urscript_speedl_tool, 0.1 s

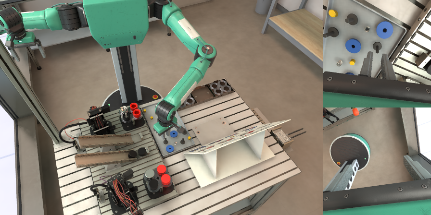R -644 757 922, -1 100 1, -98 -1 -21, 110. L 4 1052 654, 0 100 1, -78 0 -62, 19. Base. Camera 1926, -1 78 62, 100 1 0

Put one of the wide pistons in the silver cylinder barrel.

speedl(in_tool([0.000, 0.000, 0.000, 0.00, 0.00, 0.00]), a=5) # right
rq_move(0) # right
speedl(in_tool([-0.004, -0.005, 0.019, 0.00, 0.00, 0.00]), a=5) # left
rq_move(211) # left
set_base([0.000, 0.000, 0.00])
